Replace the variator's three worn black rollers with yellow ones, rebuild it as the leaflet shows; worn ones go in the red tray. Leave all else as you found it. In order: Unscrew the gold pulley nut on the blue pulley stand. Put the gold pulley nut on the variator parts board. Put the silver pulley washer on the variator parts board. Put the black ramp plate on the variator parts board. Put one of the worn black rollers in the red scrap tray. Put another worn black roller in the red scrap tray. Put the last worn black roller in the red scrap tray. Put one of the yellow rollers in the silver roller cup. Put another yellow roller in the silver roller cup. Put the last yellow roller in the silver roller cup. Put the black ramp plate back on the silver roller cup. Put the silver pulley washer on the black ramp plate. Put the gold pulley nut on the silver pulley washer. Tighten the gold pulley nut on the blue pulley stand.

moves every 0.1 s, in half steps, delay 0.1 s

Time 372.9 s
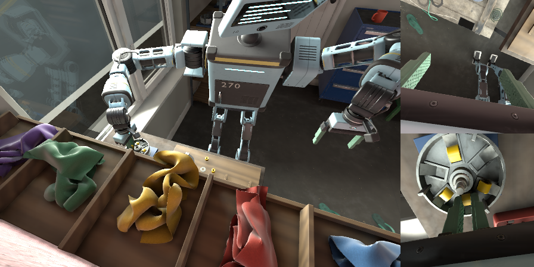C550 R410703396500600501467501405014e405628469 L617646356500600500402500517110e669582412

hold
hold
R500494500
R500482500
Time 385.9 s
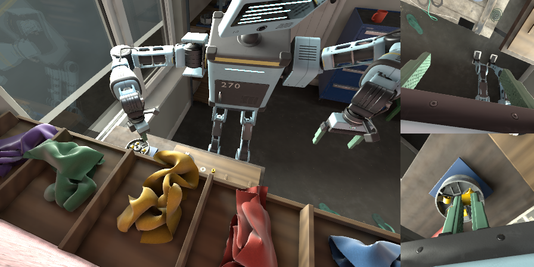C550 R428684395500600500562500422013e405623466 L616646356500600500402500517110e669582412

R476546514
R493566502500498500500
R498570499
R500552500
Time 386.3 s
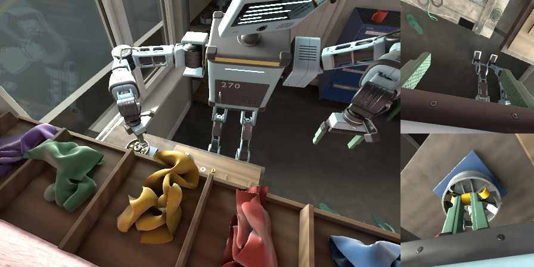C550 R423695398501600501566500425013e405625471 L617646356500600500402500517110e669582412

R502524501
hold
hold
hold
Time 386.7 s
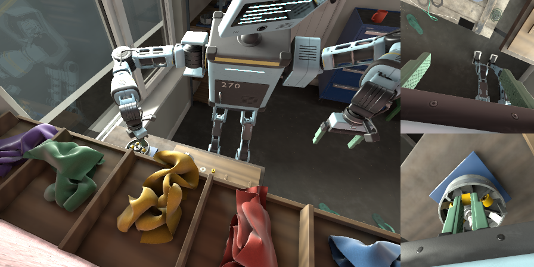C550 R424700399501600501566500425013e405627470 L617646356500600500402500517110e669582412

R500502497
R500504497
R501504498
R500506500
R500508500
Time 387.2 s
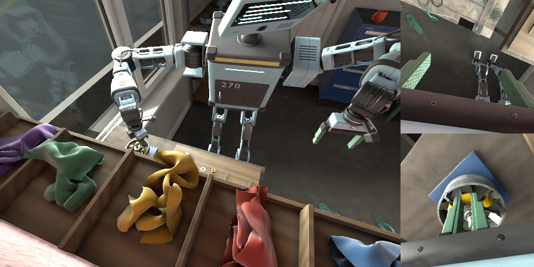C550 R424700398501600501566500425013e405627470 L617646356500600500402500517110e669582412

R500510500
R500510500
R500510500
hold
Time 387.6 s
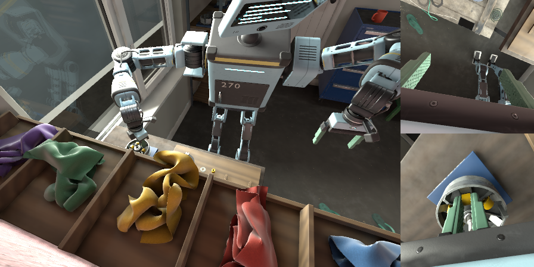C550 R424702398501600501566500425013e405627469 L617646356500600500402500517110e669582412

hold
hold
R498502499500500500514
R498502499500500500506
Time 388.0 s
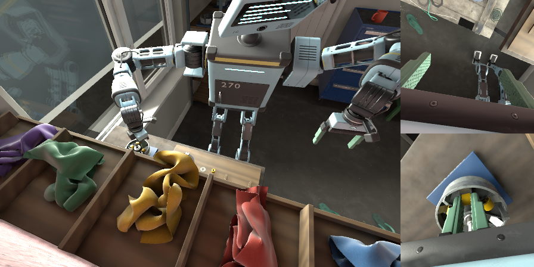C550 R424703398501600501566500425013e405627469 L617646356500600500402500517110e669582412

hold
hold
R502496501
R502488501
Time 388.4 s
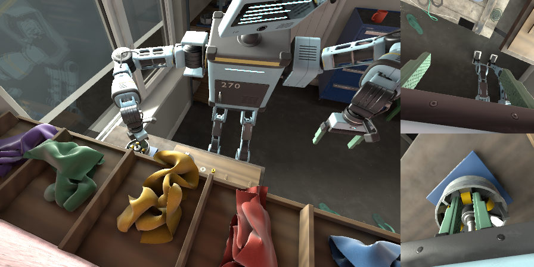C550 R424703398501600501566500425019e405627469 L617646356500600500402500517110e669582412

R500474500
R500454500
R506442499498502499500
R525462494495514496500
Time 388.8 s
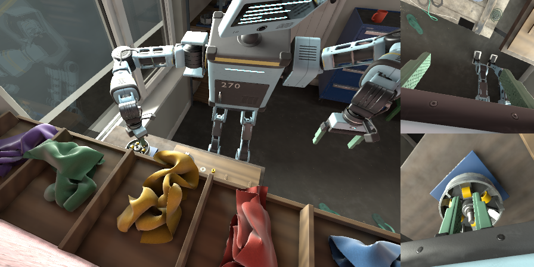C550 R424696398501600500566500424019e405626471 L617646356500600500402500517110e669582412

R545492487492528494500
R570512478486542489500e500498490
R588518472481552485500e501498486
R598518472482556481500e502500478
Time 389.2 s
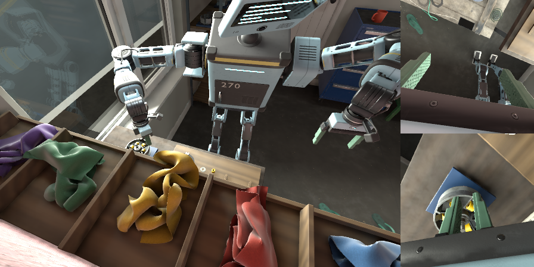C550 R436694395505599491545490411019e405626470 L617646356500600500402500517110e669582412

R599520473482558478500
R598520472484558475500
R598518472484556472500
R598520472485556471500
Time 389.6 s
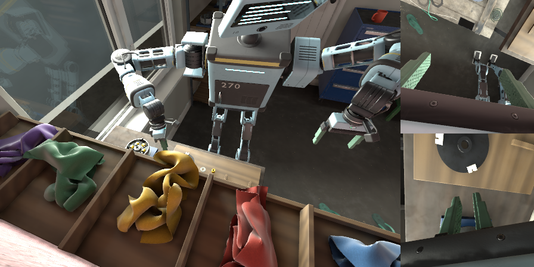C550 R457698388514596475501474403019e406627464 L617646356500600500402500517110e669582412

R600520472487554467500
R600520472489552466500
R598520472488552463500e521532443
R599518470491552460500
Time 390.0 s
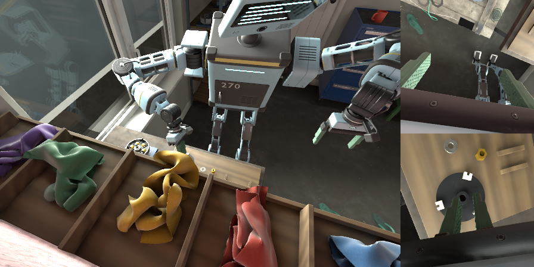C550 R478703382522588459456471415019e408632453 L617646356500600500402500517110e669582412

R599518473492550458500
R598520472493548457500
R595518472493546457500
R578516477494538462500e542572469
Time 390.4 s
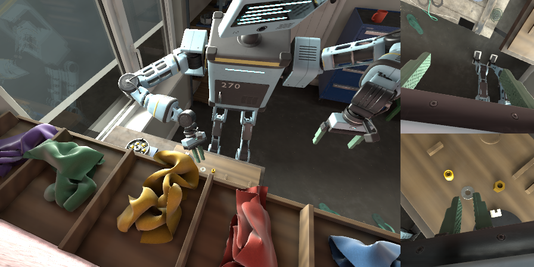C550 R500707376530578445422486439019e415644441 L617646356500600500402500517110e669582412

R559512483496528472500
R531506489498516483500
R510504497
hold
